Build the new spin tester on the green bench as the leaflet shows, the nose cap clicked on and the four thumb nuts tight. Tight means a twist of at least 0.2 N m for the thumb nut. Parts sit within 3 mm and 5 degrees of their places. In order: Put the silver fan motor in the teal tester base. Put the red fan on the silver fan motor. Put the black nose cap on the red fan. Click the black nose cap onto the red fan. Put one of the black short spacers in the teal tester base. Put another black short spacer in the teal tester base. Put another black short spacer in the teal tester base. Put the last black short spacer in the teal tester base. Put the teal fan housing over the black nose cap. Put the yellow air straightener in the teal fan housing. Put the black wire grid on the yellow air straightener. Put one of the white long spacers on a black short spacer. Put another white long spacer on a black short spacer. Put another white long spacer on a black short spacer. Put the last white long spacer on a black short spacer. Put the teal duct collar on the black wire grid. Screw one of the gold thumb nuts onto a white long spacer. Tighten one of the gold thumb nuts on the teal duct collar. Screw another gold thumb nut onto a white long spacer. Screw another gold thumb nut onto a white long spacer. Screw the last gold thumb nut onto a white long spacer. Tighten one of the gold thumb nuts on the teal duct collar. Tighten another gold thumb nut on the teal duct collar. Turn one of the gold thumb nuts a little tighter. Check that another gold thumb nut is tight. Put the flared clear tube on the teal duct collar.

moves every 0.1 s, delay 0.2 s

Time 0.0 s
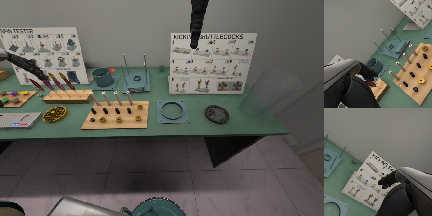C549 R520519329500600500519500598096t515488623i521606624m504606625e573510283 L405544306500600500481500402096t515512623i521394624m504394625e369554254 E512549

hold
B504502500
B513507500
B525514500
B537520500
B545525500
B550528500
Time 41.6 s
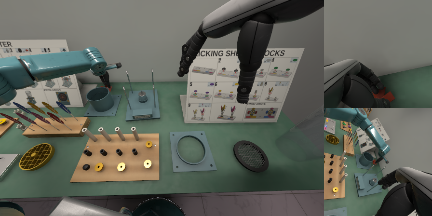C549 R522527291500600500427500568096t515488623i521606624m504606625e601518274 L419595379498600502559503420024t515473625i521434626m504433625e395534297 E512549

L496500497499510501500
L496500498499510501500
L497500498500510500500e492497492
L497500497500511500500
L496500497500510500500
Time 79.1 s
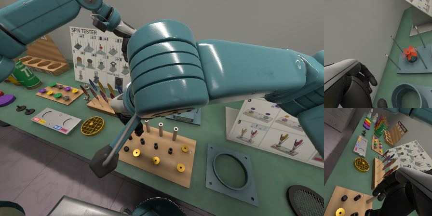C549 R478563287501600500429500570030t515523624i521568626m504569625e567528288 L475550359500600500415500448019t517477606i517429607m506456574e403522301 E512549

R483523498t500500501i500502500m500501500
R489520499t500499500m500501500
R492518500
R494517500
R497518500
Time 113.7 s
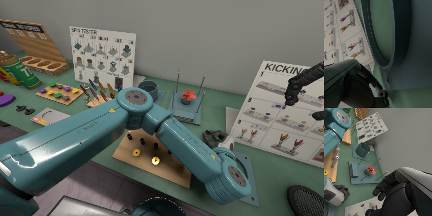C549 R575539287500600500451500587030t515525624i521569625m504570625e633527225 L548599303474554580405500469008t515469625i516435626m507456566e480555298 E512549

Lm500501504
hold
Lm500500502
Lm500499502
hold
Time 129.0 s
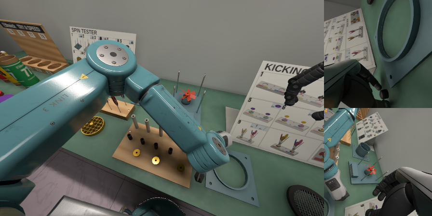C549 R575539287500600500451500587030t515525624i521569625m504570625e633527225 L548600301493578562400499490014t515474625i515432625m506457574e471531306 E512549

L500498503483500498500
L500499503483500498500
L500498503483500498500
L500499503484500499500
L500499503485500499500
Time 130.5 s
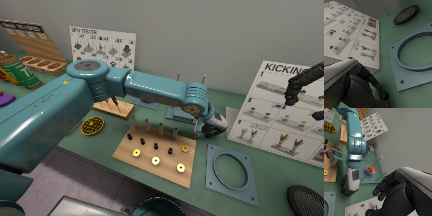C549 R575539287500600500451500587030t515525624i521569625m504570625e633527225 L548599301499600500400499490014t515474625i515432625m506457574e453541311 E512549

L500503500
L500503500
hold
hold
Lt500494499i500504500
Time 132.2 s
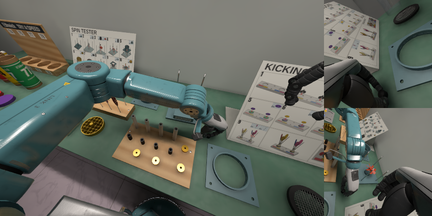C549 R575539287500600500451500587030t515525624i521569625m504570625e633527225 L548600302501600501400501490005t515467624i516439625m507456572e452542311 E512549

hold
L499500500m500500498
L499498500
L500496500
L501494501
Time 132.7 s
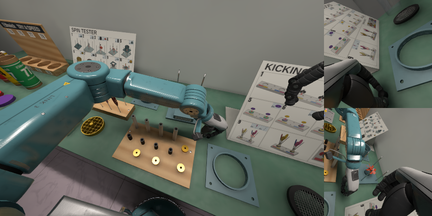C549 R575539287500600500451500587030t515525624i521569625m504570625e633527225 L548600302501600501400501490004t515467624i516439626m507456568e452542311 E512549

L500494500
L500495500
L500497500
hold
hold
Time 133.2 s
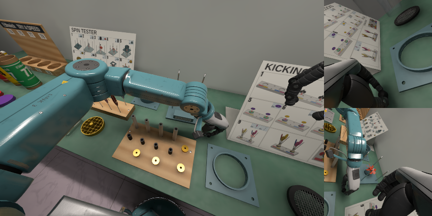C549 R575539287500600500451500587030t515525624i521569625m504570625e633527225 L548597302500600501400500490004t515467624i516439626m507456567e452541311 E512549

L500494500
L500487500
L500479500e499485500
L500474500
L500468500
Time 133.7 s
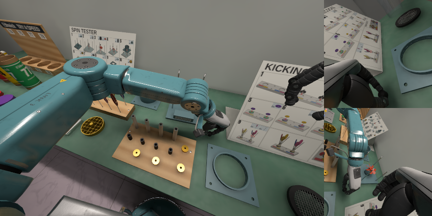C549 R575539287500600500451500587030t515525624i521569625m504570625e633527225 L548594302500600501400500490004t515467624i516439626m507456567e452539311 E512549

L499465500
L500463500
L500463500
L500464500e500478498
L499465501t502494499m500500499
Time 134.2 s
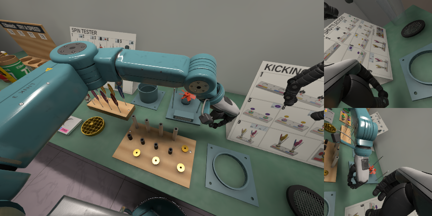C549 R575539287500600500451500587030t515525624i521569625m504570625e633527224 L548578302501600501400501490004t515467624i516439626m507456567e452530311 E512549

L498469505500499500500
L497474510
L494481519500498500500
L491487527500497500500
L488494534500496500500
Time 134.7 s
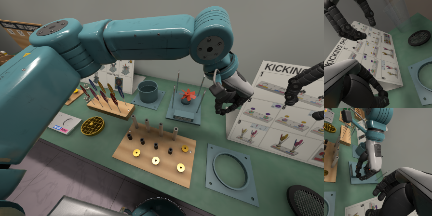C549 R575539287500600500451500587030t515525624i521569625m504570625e633527225 L547560304500600501401501489004t516467624i516439626m507456566e451521310 E512549

L486499539500496500500
L486501541500495500500e490503501
L486501541500495501500
L486500540500495501500t500495499i501506498
L486500540500495500500
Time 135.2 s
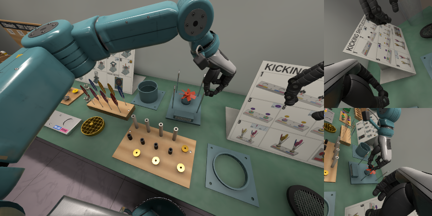C549 R575539287500600500451500587030t515525624i521569625m504570625e633527224 L541557319501600500401501484004t516467624i516438626m507456566e446522311 E512549

L487501539500496500500
L488502534500496500500
L491505526501497500500
L493507519501498500500
L495509513
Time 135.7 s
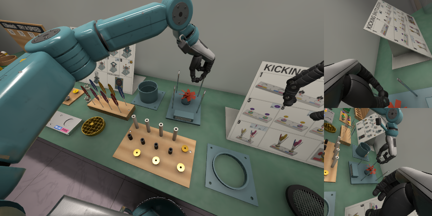C549 R575540287500600500451500587030t515525624i521569625m504570625e633527224 L534558340500600499403500475005t516467625i516439625m507456566e445525312 E512549

L497510508500499500500
L498512506
L499514504501499500500e498503501
L500516502
L500517501
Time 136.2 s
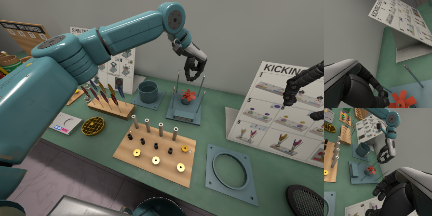C549 R575540287500600500451500587030t515525624i521569625m504570625e633527224 L531563349500600500404500472005t516467625i516439625m507456566e445528312 E512549

L500518501
L500518501
L500518500
L499518499
L500515500
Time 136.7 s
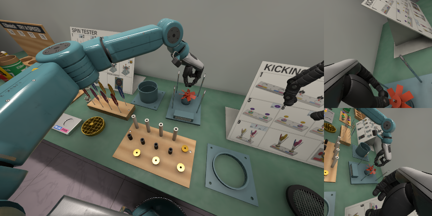C549 R575539287500600500451500587030t515525624i521569625m504570625e633527224 L531572350500600501404500472005t516467625i516439625m507456566e444532312 E512549

L500512500
L500506500
L500502500499500500500
hold
hold
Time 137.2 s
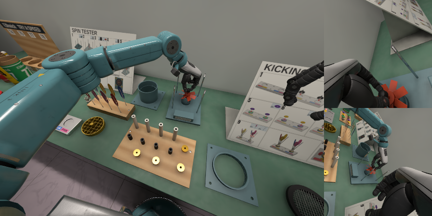C549 R575539287500600500451500587030t515525624i521569625m504570625e633527224 L530579349500600501404500472005t516467625i516439625m507456566e443536312 E512549

hold
L500500499
L500501499501500501500
hold
hold
hold
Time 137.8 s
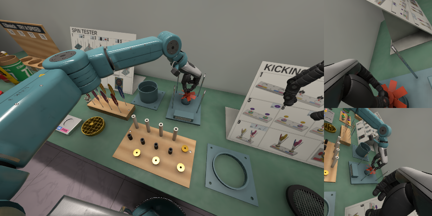C549 R575539287500600500451500587030t515525624i521569625m504570625e633527224 L530579349499600500404500472005t516467625i516439625m507456566e443536312 E512549

L500500500500500501500
hold
L500501500
hold
hold
L500500500501500501500
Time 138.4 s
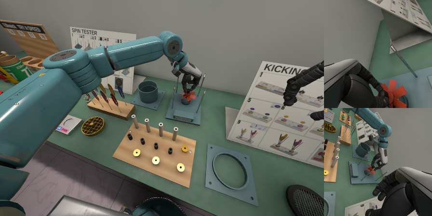C549 R575539287500600500451500587030t515525624i521569625m504570625e633527224 L530579349498600501404499472005t516467625i516439625m507456566e444536312 E512549

L500501500
hold
L500502500t499494498i500504499
L500503500
L500503500
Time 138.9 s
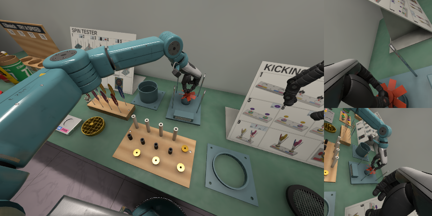C549 R575539287500600500451500587030t515525624i521569625m504570625e633527224 L530580349497600502404498472005t516467625i516439625m507456566e444536312 E512549

L500503500
L500504500
L500503500
L500502500
hold
